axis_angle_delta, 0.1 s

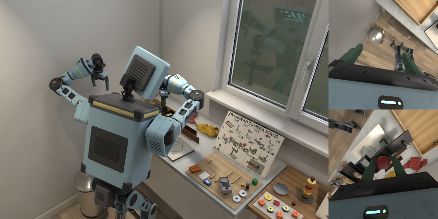R 477 -11 313, 0 -1 -100, 79 62 0, 47. L 333 420 405, 0 1 -100, 1 -100 -1, 110. Base. Camera -996 -820 1370, 73 40 -55, 48 -88 0

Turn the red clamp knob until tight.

right position: -0.1 0.0 0.0; rotation: 0.00 0.00 1.00 25.5
left position: 0.0 0.0 0.0
base: 0.0 0.0 0.0
